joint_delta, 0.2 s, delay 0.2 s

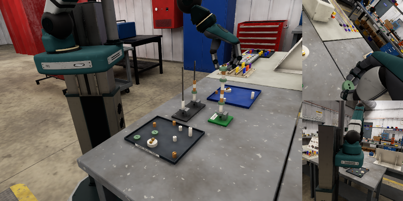R joints -81 36 97 10 0, 143 622 291, 0 0 -100, 16 99 0, 22, tips 15 27 125, 22 64 126, 4 64 126. Torso joints 778. Base. Camera 811 495 473, -89 -18 -42, -16 98 -8

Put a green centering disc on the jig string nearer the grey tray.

R492487523489500486t500505499i500497499m500497499 B500500501
